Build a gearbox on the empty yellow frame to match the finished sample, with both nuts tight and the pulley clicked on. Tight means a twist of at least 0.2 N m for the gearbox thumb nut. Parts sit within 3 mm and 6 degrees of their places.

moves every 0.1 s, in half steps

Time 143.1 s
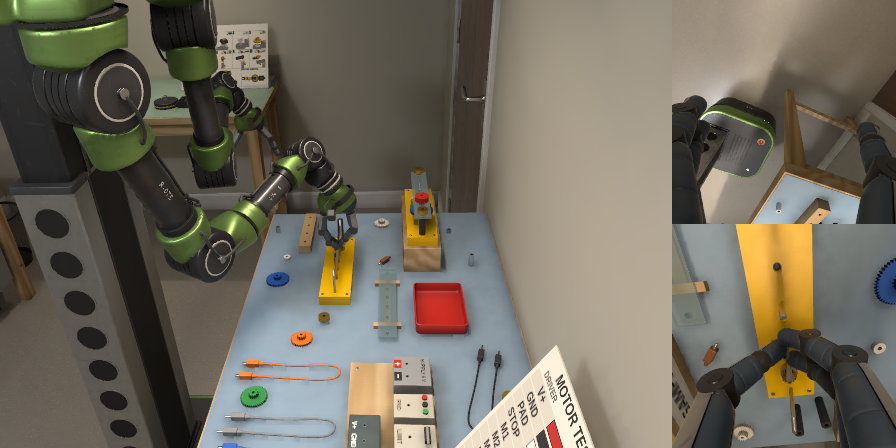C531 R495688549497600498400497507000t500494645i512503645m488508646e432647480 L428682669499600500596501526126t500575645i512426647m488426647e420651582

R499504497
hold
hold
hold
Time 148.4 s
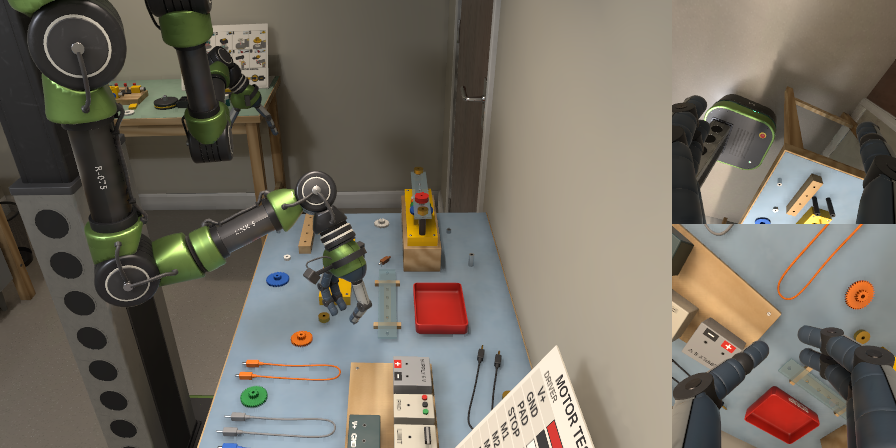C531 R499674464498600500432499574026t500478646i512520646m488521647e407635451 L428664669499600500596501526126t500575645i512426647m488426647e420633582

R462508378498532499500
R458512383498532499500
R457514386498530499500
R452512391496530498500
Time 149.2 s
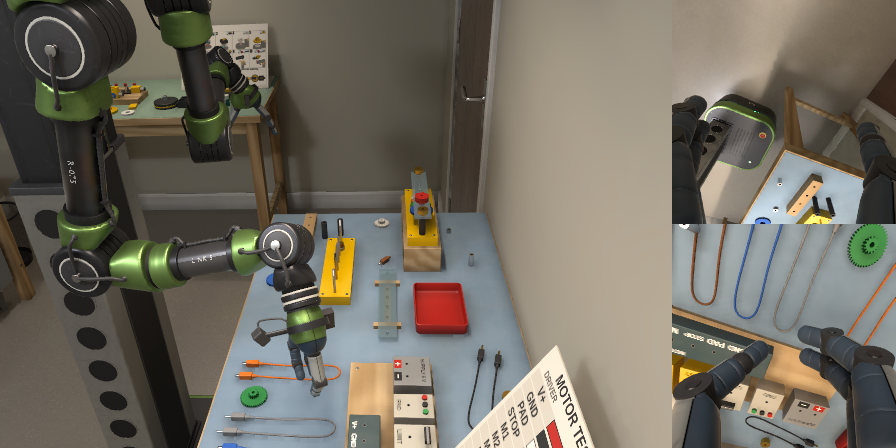C531 R483678425499600500464499593026t500478646i512520646m488521647e393633457 L428664669499600500596501526126t500575645i512426647m488426647e420633582

R445512388498530499500
R445514388498530499500
R447518389497530501500
R448520391497530501500
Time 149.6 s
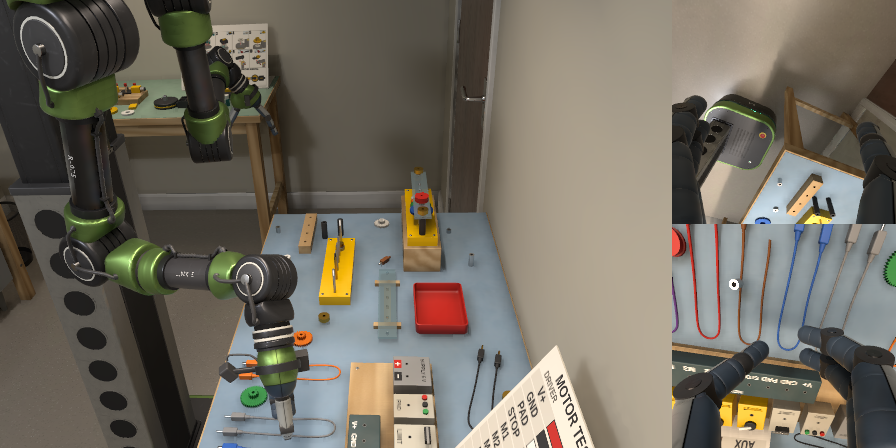C531 R473680406500600501482499598026t500478646i512520646m488521647e395632464 L428664669499600500596501526126t500575645i512426647m488426647e420633582

R450528397497528501500
R460554419498522499500
R471582443498516499500
R483594468
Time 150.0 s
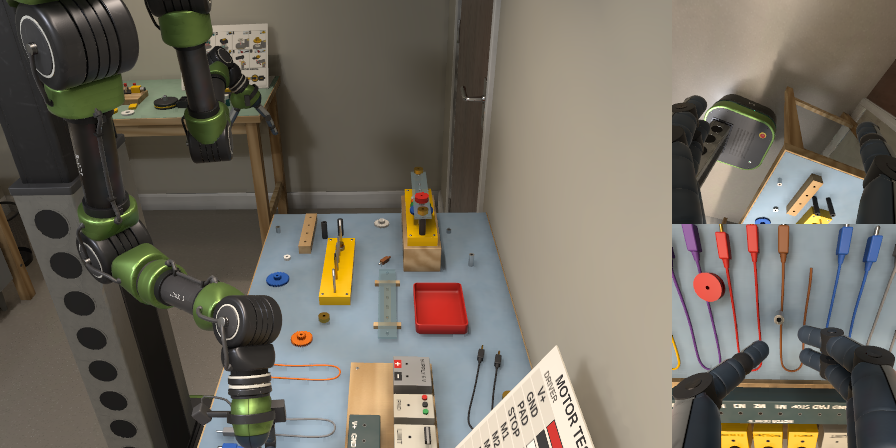C531 R466689392500600500496500600026t500478646i512520646m488521647e400633465 L428664669499600500596501526126t500575645i512426647m488426647e420633582

R493588486
R499570497500500500500
R502550501
R502528501
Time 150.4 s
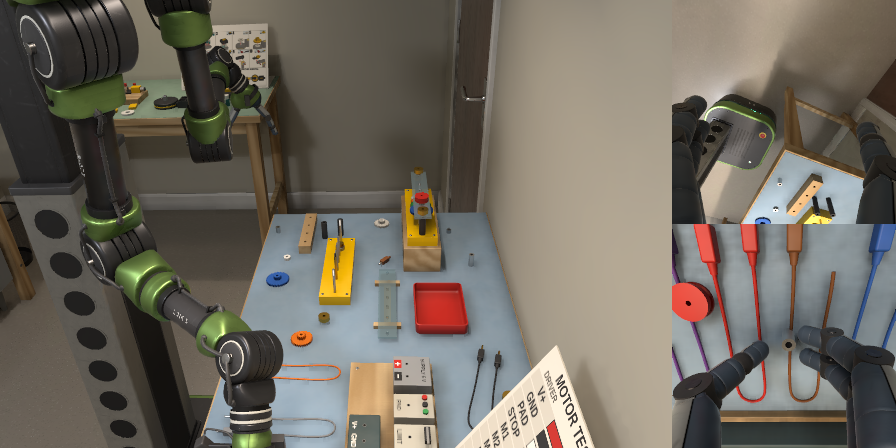C531 R465702390500600500497500600026t500478646i512520646m488521647e402634464 L428664669499600500596501526126t500575645i512426647m488426647e420633582

hold
hold
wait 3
R498502499
hold
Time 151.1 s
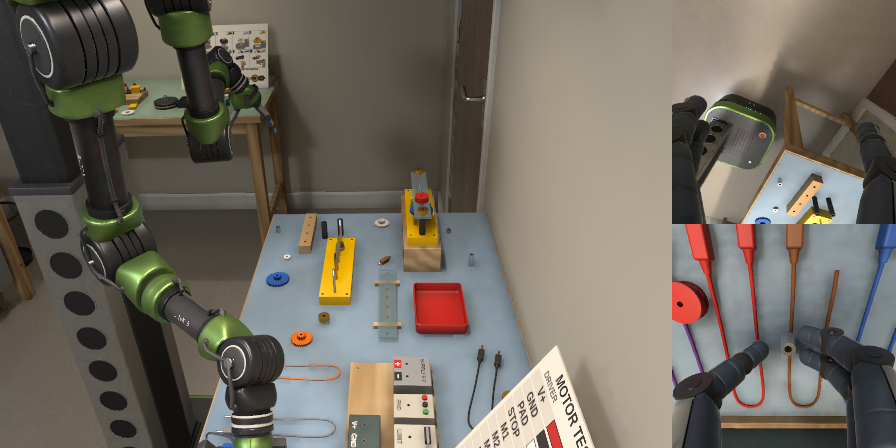C531 R466703390500600500497500600026t500478646i512520646m488521647e402634464 L428664669499600500596501526126t500575645i512426647m488426647e420633582

hold
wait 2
R496500498
hold
hold
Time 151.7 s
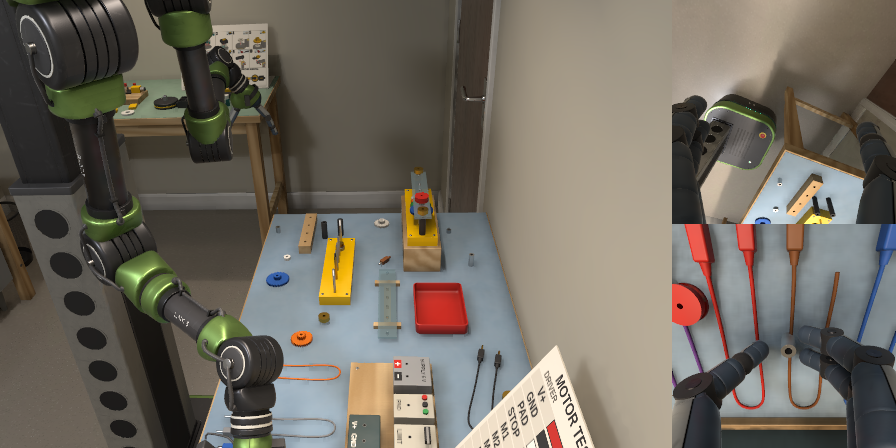C531 R465704390500600500497500600026t500478646i512520646m488521647e402634465 L428664669499600500596501526126t500575645i512426647m488426647e420633582

hold
Rt500504500i500497500m500495500
Rt500505500i500496500m500494500
Rt500505500i500496500m500494500
Rt500505500i500496500m500494499
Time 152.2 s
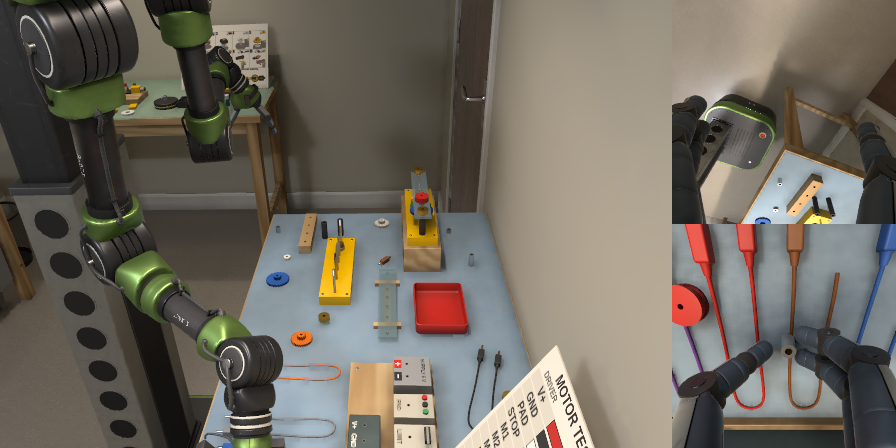C531 R465704390500600500497500600017t500482646i512517646m488516647e402634465 L428664669499600500596501526126t500575645i512426647m488426647e420633582

Rt500505500i500496500m500494499
Rt500505500i500496500m500494500
Rt500505500i500496500
Rt500505500i500496500m500495500
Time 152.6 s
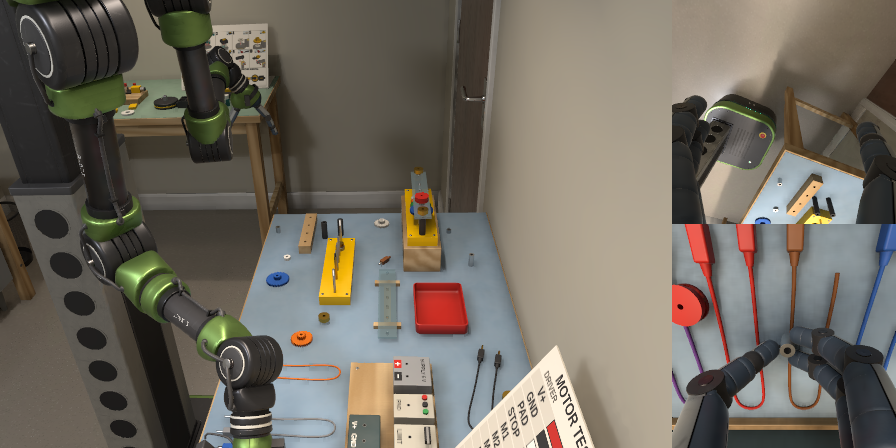C531 R465704390500600500497500600006t500488646i512513646m488510647e402634465 L428664669499600500596501526126t500575645i512426647m488426647e420633582

Rt500505500i500496500m500495500
Rt500501500i500499500m500499500
Rt500503498i500498499m500497499
Rt500506497i500496498m500496498
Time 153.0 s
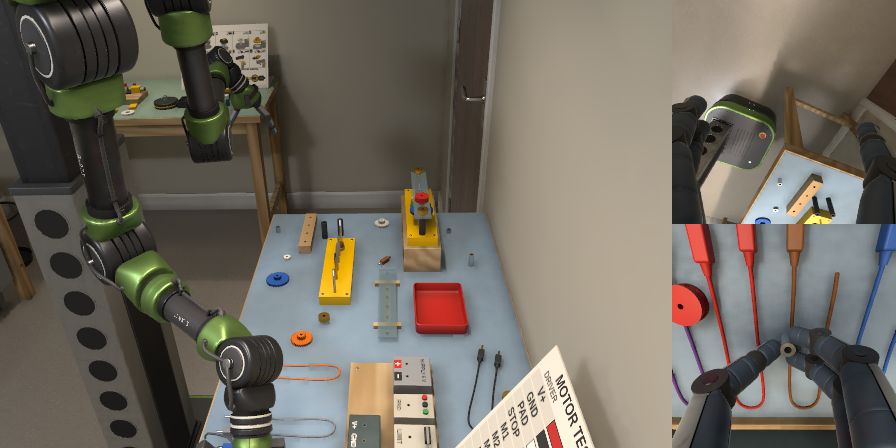C531 R465704390500600500497500600003t500490646i512512647m488508647e402634465 L428664669499600500596501526126t500575645i512426647m488426647e420633582

hold
Ri500495498m500496498
hold
Ri500494498
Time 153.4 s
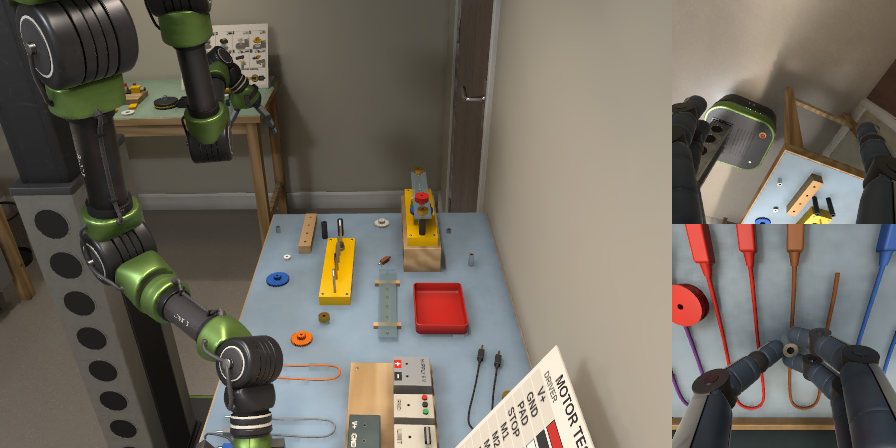C531 R465704390500600500497500600000t500492645i512511646m488505646e402634465 L428664669499600500596501526126t500575645i512426647m488426647e420633582

Rt500502499i500496498m500500501
hold
hold
R500496500i500496499m500500499
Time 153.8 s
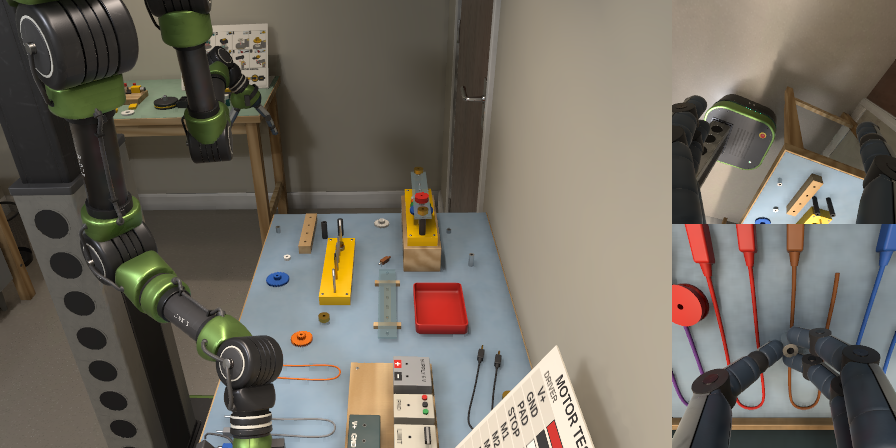C531 R465704390500600500497500600000t500492645i512511646m488505647e402634465 L428664669499600500596501526126t500575645i512426647m488426647e420633582

R500490500
R500482500
R498478499
R498482499
